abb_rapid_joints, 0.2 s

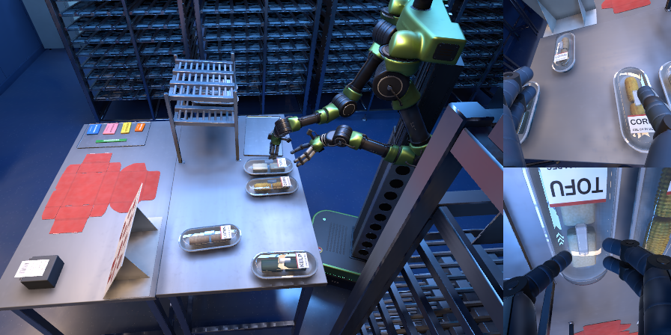R joints -37 19 67 -35 -86 -68, 540 52 128, 14 17 -97, -37 92 11, 34, tips 0 -26 145, 12 25 147, -12 25 146. L joints -6 -43 141 11 -46 81, 380 252 325, 73 46 -51, 32 -88 -35, 116, tips 0 67 146, 12 -66 147, -12 -66 147. Torso joints 833. Base. Camera 255 1339 1289, 22 -69 -69, -95 -30 0
T_ROB_R: MoveAbsJ [-36.7,19.3,66.9,-35.4,-86.5,-68.3], vmax, fine, tool0;
T_ROB_R: g_MoveTo 33.6;
T_ROB_R: Set_thumb [0.0,-25.7,145.2];
T_ROB_R: Set_index [11.5,25.0,146.5];
T_ROB_R: Set_middle [-11.5,25.0,146.5];
T_ROB_L: MoveAbsJ [-5.8,-43.4,140.8,10.9,-46.0,80.6], vmax, fine, tool0;
T_ROB_L: g_MoveTo 115.8;
T_ROB_L: Set_thumb [0.0,66.9,145.7];
T_ROB_L: Set_index [11.5,-66.1,146.6];
T_ROB_L: Set_middle [-11.5,-65.9,146.7];
Set_torso [833.2];
Set_base [0.0,0.0,0.0];

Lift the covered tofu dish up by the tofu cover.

T_ROB_R: MoveAbsJ [-36.5,19.5,66.5,-35.3,-86.2,-68.4], vmax, fine, tool0;
T_ROB_R: g_MoveTo 33.8;
T_ROB_R: Set_thumb [0.0,-25.8,145.1];
T_ROB_R: Set_index [11.5,25.1,146.4];
T_ROB_R: Set_middle [-11.5,25.4,146.4];
T_ROB_L: MoveAbsJ [-6.3,-43.0,140.6,10.3,-46.2,81.3], vmax, fine, tool0;
T_ROB_L: Set_thumb [0.0,67.1,146.1];
T_ROB_L: Set_index [11.5,-66.4,146.3];
T_ROB_L: Set_middle [-11.5,-66.1,146.7];
Set_base [-0.3,0.4,0.0];
